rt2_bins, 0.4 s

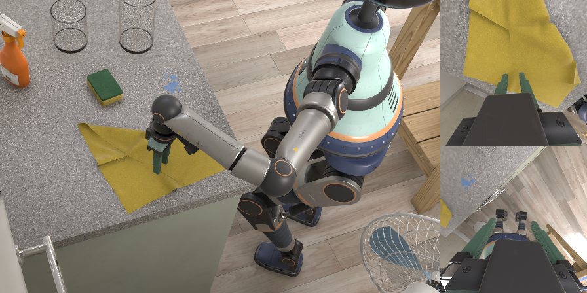R 383 -5 1155, 0 0 -100, 0 -100 0, 80. L 365 503 956, 0 0 -100, -12 -99 0, 25. Camera 61 1343 2359, 11 -56 -82, -91 -38 14

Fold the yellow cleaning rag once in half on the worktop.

0 128 128 128 128 128 128 0 128 125 106 130 127 137 189
